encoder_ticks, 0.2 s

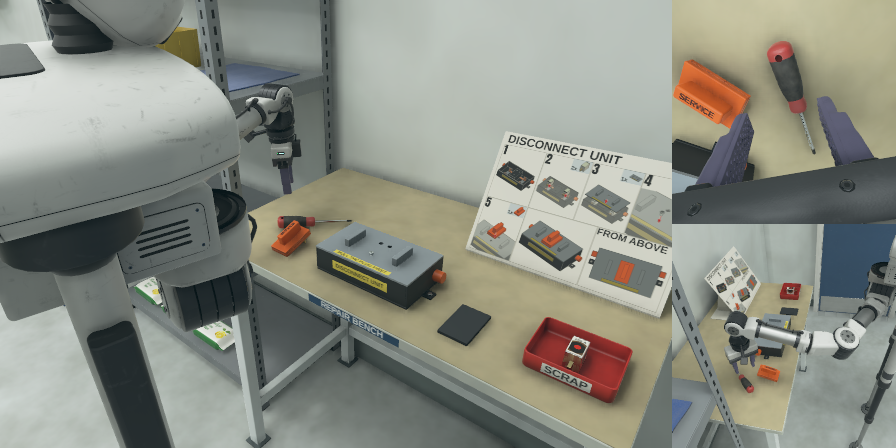R joints -86 86 71 68 -80 -103 52, 629 505 132, 6 -1 -100, 54 84 2, 56. Torso joints 645. Base. Camera 100 -541 649, 47 74 -48, 83 -55 -3
1075,3025,2852,2819,1133,873,2645,56,645,0,0,2048

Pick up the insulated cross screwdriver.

1090,3046,2859,2767,1120,869,2634,56,638,0,0,2048
